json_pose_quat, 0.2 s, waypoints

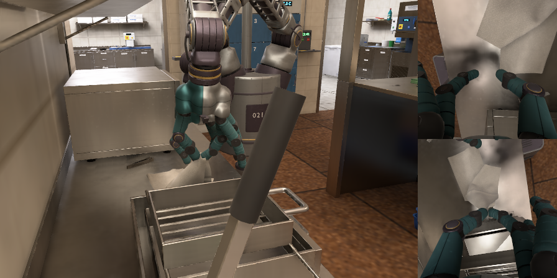R 749 -466 172, -28 0 -96, 23 97 -7, 0, tips 0 -13 233, 37 125 232, 0 14 236, -37 125 232. L 494 -413 57, 0 0 -100, 7 -100 0, 47, tips 0 39 232, 37 -165 206, 0 -36 235, -37 -164 206. Camera 1651 -697 525, -91 26 -32, 28 96 -1
{"right": {"position": [0.749, -0.466, 0.172], "rotation": [0.138, -0.119, -0.983, 0.018], "gripper": 0.000, "thumb": [0.000, -0.013, 0.233], "index": [0.037, 0.125, 0.232], "middle": [0.000, 0.014, 0.236], "ring": [-0.037, 0.125, 0.232]}, "left": {"position": [0.494, -0.413, 0.057], "rotation": [0.002, -0.999, -0.033, 0.001], "gripper": 0.047, "thumb": [0.000, 0.039, 0.232], "index": [0.037, -0.165, 0.206], "middle": [0.000, -0.036, 0.235], "ring": [-0.037, -0.164, 0.206]}}

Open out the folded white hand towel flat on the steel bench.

{"right": {"thumb": [0.000, 0.008, 0.222], "index": [0.037, 0.124, 0.232], "middle": [0.000, -0.018, 0.220], "ring": [-0.037, 0.124, 0.232]}, "left": {"position": [0.521, -0.413, 0.056], "rotation": [-0.003, -0.998, -0.051, -0.030], "gripper": 0.038, "thumb": [0.000, 0.035, 0.232], "index": [0.037, -0.164, 0.207], "middle": [0.000, -0.031, 0.235]}}
